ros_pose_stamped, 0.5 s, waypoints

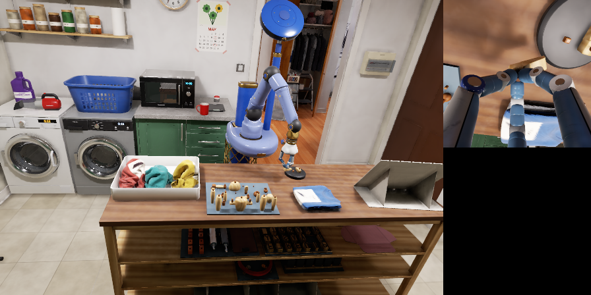R 432 127 94, 1 -1 -100, 37 93 0, 3, tips 0 -9 146, 9 5 145, -8 5 146. Base. Camera 1718 -512 860, -88 17 -44, 15 99 7
pose: {position: {x: 0.4315, y: 0.1273, z: 0.0941}, orientation: {x: 0.187, y: 0.982, z: -0.003, w: 0.008}}
gripper: {position: 0.0033}
thumb: {thumb_x: 0.0000, thumb_y: -0.0086, thumb_z: 0.1456}
index: {index_x: 0.0091, index_y: 0.0053, index_z: 0.1455}
middle: {middle_x: -0.0083, middle_y: 0.0051, middle_z: 0.1456}
base: {forward: 0.0000, left: 0.0000, turn_left: 0.000}

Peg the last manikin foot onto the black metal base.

pose: {position: {x: 0.4074, y: 0.1658, z: 0.0957}, orientation: {x: -0.089, y: 0.996, z: -0.003, w: 0.007}}
gripper: {position: 0.0000}
thumb: {thumb_x: 0.0000, thumb_y: -0.0027, thumb_z: 0.1427}
index: {index_x: 0.0004, index_y: 0.0002, index_z: 0.1405}
middle: {middle_x: -0.0014, middle_y: 0.0016, middle_z: 0.1416}
base: {forward: 0.0002, left: 0.0000, turn_left: 0.000}
